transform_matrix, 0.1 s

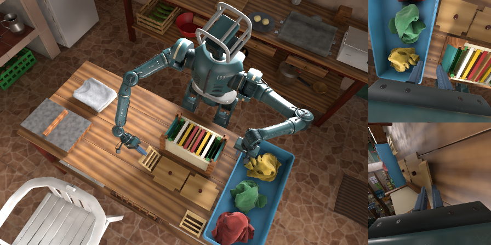R 564 -162 62, 1 79 -61, -1 -61 -79, 13. L 401 334 303, 0 0 -100, -1 -100 0, 36. Base. Camera 1020 252 1548, -45 -18 -88, -47 88 6
right matrix: 1.000 -0.008 0.009 0.564 -0.012 -0.608 0.794 -0.162 -0.001 -0.794 -0.608 0.062; gripper: 0.013
left matrix: 1.000 -0.012 -0.004 0.401 -0.012 -1.000 0.003 0.334 -0.004 -0.003 -1.000 0.303; gripper: 0.036
base: 0.000 0.000 0.000

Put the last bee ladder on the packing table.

right matrix: 1.000 -0.007 0.007 0.564 -0.010 -0.617 0.787 -0.162 -0.001 -0.787 -0.617 0.063; gripper: 0.048
left matrix: 1.000 -0.012 -0.005 0.402 -0.012 -1.000 0.003 0.335 -0.005 -0.002 -1.000 0.303
